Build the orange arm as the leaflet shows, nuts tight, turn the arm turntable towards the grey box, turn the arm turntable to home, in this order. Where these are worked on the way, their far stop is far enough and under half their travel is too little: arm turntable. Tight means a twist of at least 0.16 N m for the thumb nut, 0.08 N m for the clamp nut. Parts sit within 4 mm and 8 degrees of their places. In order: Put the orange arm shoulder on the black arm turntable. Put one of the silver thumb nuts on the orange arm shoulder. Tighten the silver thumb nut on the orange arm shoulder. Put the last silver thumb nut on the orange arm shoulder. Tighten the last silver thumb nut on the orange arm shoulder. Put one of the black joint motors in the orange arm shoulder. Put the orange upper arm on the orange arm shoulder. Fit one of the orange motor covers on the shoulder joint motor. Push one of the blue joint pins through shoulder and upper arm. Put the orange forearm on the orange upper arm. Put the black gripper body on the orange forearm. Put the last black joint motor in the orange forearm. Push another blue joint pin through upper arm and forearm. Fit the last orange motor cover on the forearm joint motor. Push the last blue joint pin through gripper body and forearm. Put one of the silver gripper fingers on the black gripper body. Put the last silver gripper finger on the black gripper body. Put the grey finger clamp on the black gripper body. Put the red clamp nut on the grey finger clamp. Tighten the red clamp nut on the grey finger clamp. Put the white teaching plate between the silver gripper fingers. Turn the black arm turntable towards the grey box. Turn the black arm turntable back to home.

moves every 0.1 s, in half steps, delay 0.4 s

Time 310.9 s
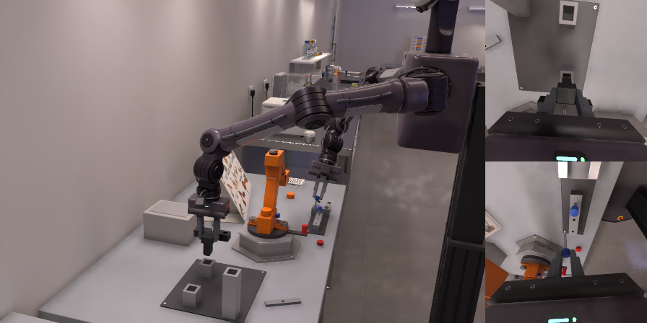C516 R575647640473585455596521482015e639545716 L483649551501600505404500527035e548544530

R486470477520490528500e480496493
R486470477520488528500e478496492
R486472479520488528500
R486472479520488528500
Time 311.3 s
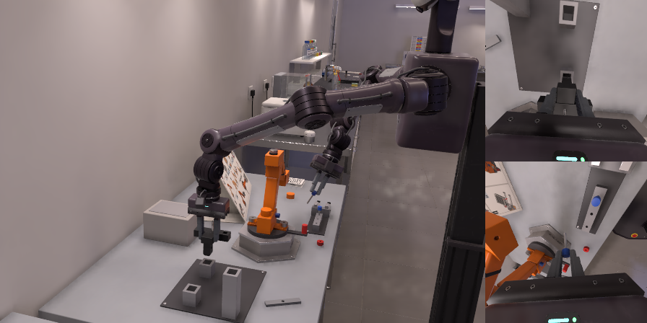C516 R572640636458584465590543496015e639544716 L483649551501600505404500527035e548544530

R486470475520488528500
R484470473520490528500
R482468471520490530500
R484466467518488529500e477522484
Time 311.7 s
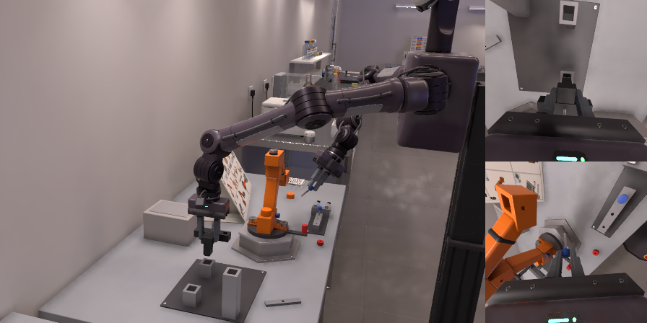C516 R568634631443578474579561512015e635544715 L483649551501600505404500527035e548544530

R485466465518488527500e477528482
R484468467520488530500e474532478
R484468467520488530500e470538472
R485468465520488530500e468540468
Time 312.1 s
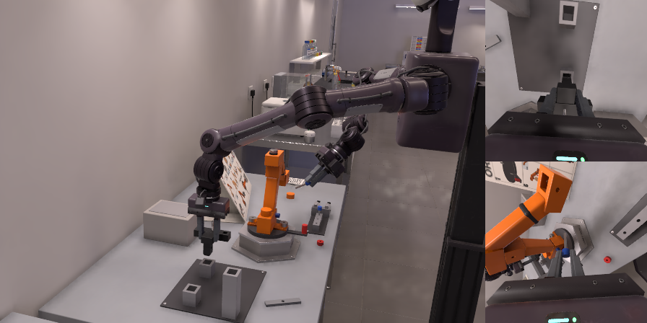C516 R564627624430568479562573528015e630546712 L483649551501600505404500527035e548544530

R485468463520488530500e467544461
R485468465520488530500e471546460
R486470469520490528500e479542462
R486472473516492523500e486538467
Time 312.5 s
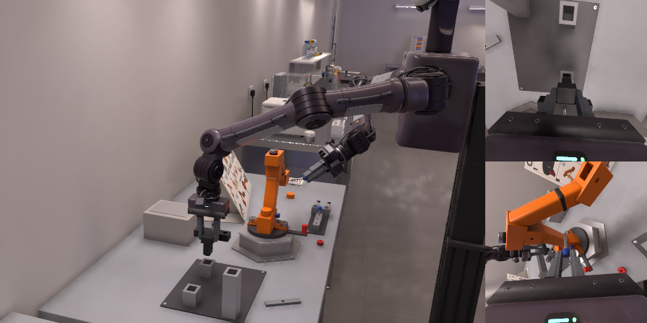C516 R560620616418555481542579545015e624553707 L483649551501600505404500527035e548544530

R484476477509496515500e499528482
R485480483e508520495
R493488491e508510501
R500496498
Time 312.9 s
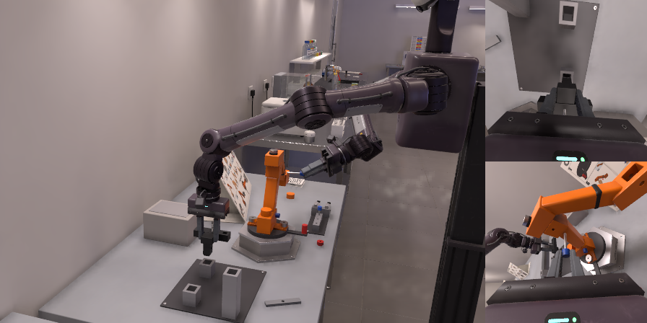C516 R556614609410540481522577559015e618563698 L482649551501600505404500527035e548544530

hold
hold
hold
hold
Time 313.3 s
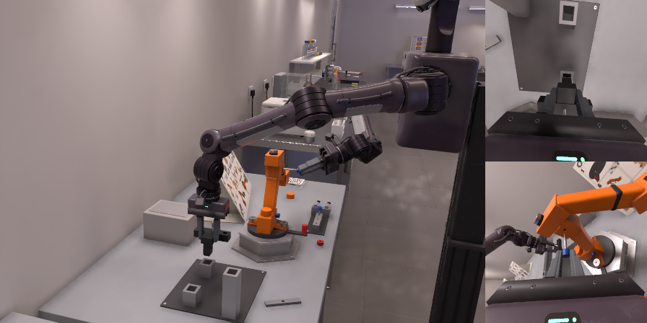C516 R552611605409537481518577562015e618568695 L483649551501600505404500527035e548544530

R506498500
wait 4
R504498502
R500500504
R498500506
R498498506
R496498504
R494498504
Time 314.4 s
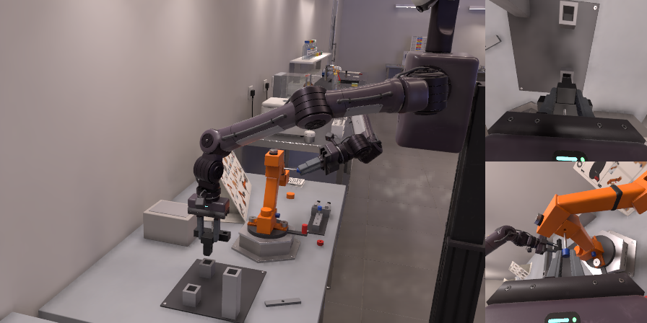C516 R553611606409537481518577561015e618568695 L483649551501600505404500527035e548544530

R494498504
R494498504
R494498504
R494498504
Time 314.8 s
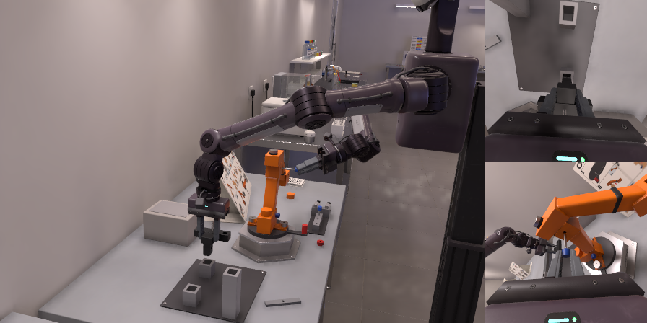C516 R551611607409537481518577561015e619567696 L483649551501600505404500527035e548544530

R494498504
R494498504
R494498504
R494500506
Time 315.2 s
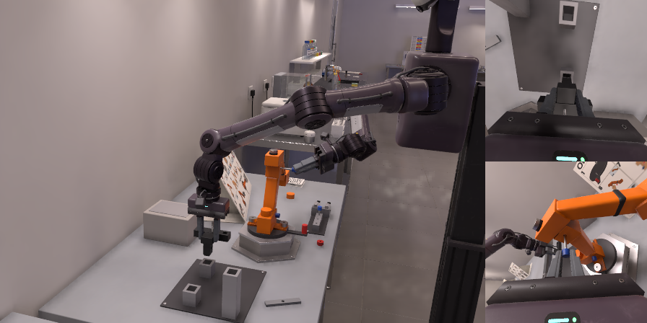C516 R548611607409537481518577561015e619567697 L483649551501600505404500527035e548544530

R494500506
R494498504
R494498504
R494498504
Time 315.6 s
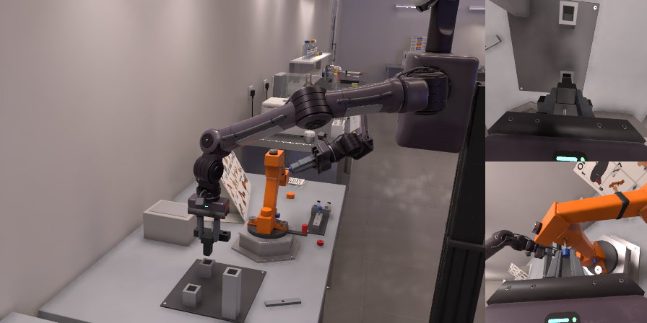C516 R546611608409537481518577561015e620566698 L483649551501600505404500527035e548544530

R494500504
R494500504
R494498504
R494498504
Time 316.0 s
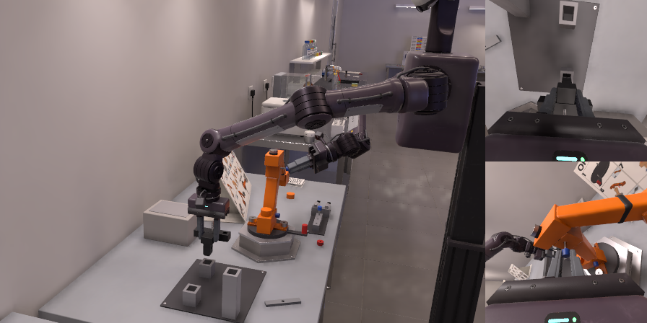C516 R544611609409537481518577561015e620565698 L483649551501600505404500527035e548544530

R494498504
R496498504
R496498504
R496498504
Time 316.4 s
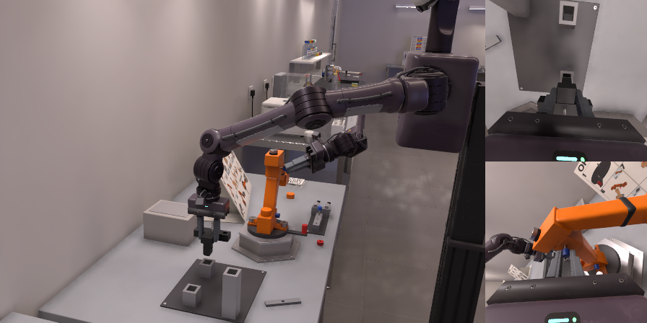C516 R541611609409537481518577561015e620565699 L483649551501600505404500527035e548544530

R498498502
R500498502
hold
hold
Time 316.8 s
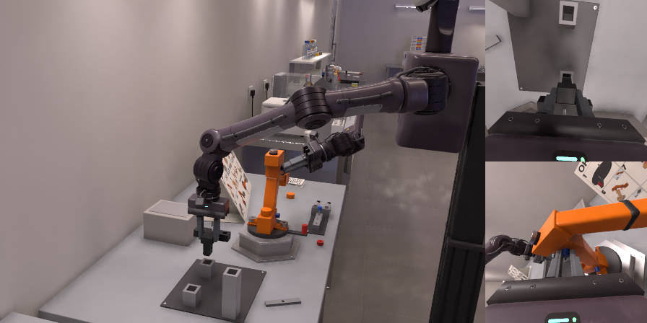C516 R539611610409537481518577561015e620565699 L483649551501600505404500527035e548544530

R498498504
R496498504
hold
hold
R494500506
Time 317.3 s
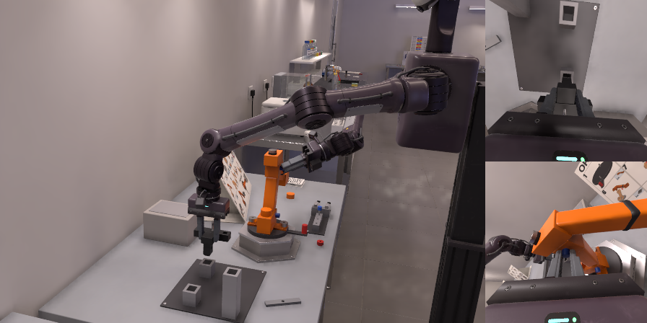C516 R539611610409537480518577561015e620565699 L483649551501600505404500527035e548544530

hold
hold
hold
hold
R494500506
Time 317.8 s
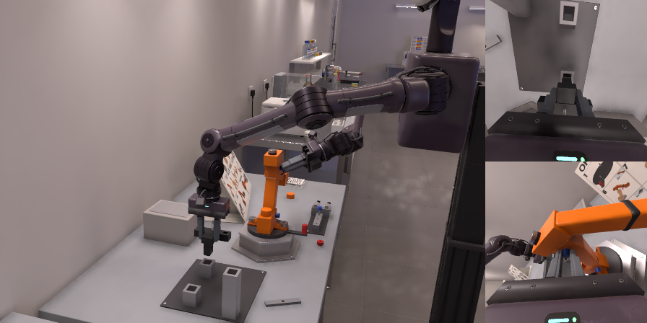C516 R539611610409537480518577561015e620565699 L483649551501600505404500527035e548544530

hold
hold
R500500502500500500500
R498500504502502502515
R496500504502502502500
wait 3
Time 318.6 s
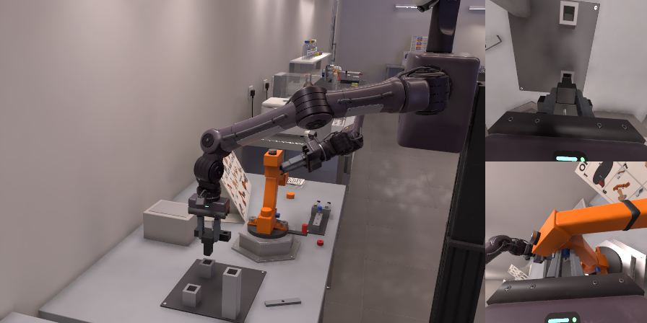C516 R539611610409537480518577562015e621564700 L483649551501600505404500527035e548544530

hold
hold
hold
R518500499
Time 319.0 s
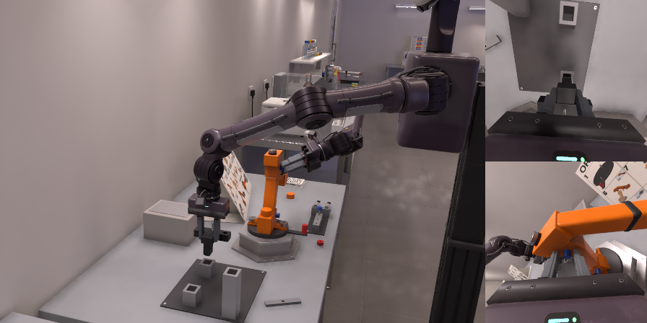C516 R538611610409536480517577562029e620565699 L483649551501600505404500527035e548544530

R538498499500500500503
R560494498
R572494503498502496504
R559500510493506485500
R535506517490510475500
R522510522488512471500
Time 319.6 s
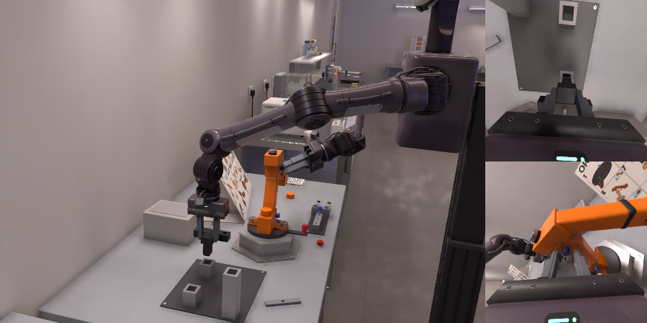C516 R541611610409537481518577562030e621565699 L482649551501600505404500527035e548544530

R518510523486512471500
R518508525488510471500e577536514
R520508528490510473505e572552497
R522510526490510473503e553556484
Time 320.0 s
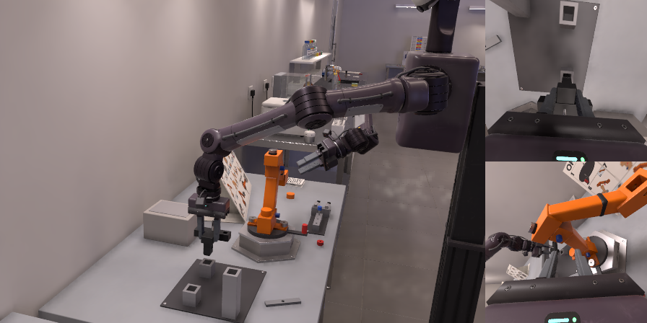C516 R553611612413546483529577557034e626565703 L483648551501600505404500527035e548544530

R518510525490508475500e528554472
R516510527490510475504e504548468
R518510529490512471500e485538465
R520510530488512469500e468518472
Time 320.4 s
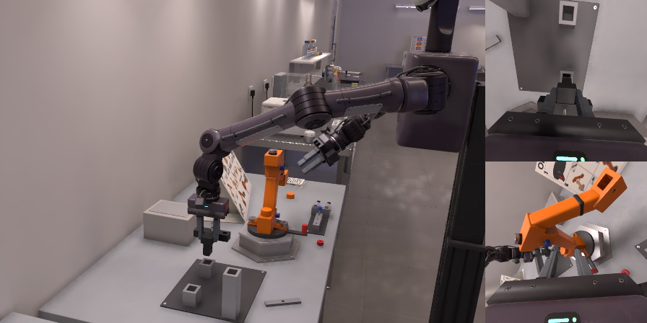C516 R556613617423562485550573547034e641571706 L483649551501600505404500527035e548544530

R520510530486512467500e456488493
R522508530486512467500e453462513
R522506528488512467500e458448523
R522508528488512467503e468444526
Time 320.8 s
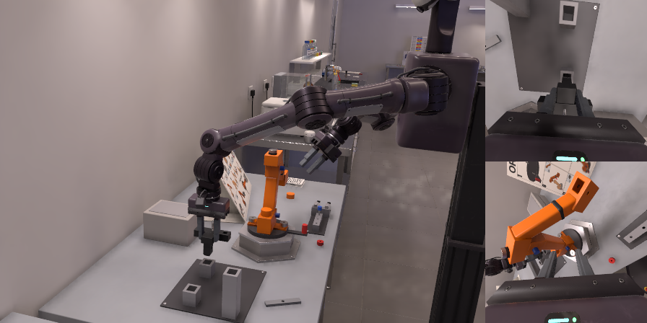C516 R560615623436575485567565537037e644581700 L483649551501600505404500527035e548544530

R520506528486512467500e478446524
R520506528486510467500e482450523
R518506527486510469500e486452521
R516506529486512469503e489454517
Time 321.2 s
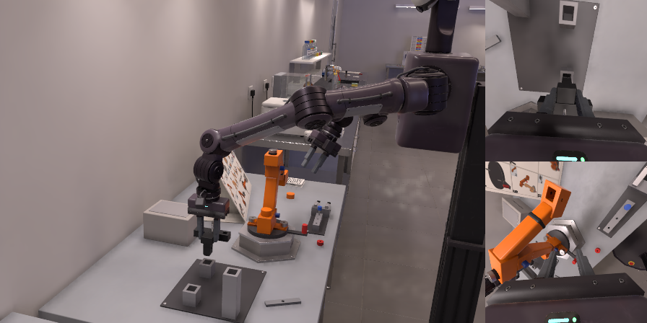C516 R564617630454587482584549523038e637575702 L483649551501600505404500527035e548544530

R516506529488512469500e489456513
R516508527488512469500e489460509
R516510533488512471500e493466510
R515512545492512477503e501470512
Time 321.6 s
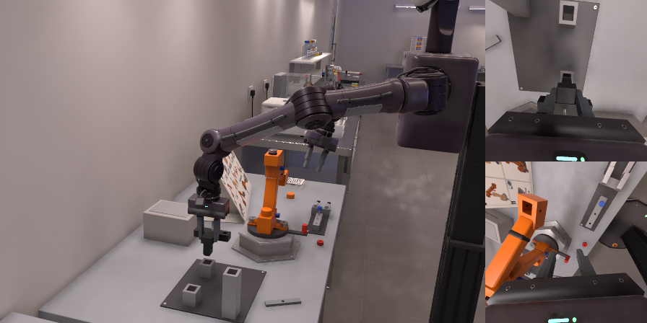C516 R568619636475594476595528511041e633564708 L483649551501600505404500527035e548544530

R513518567499510486500e515464517
R508526587504510494500e525456520
R503532596506510498500e523458518
R497534598506510500503e517474511
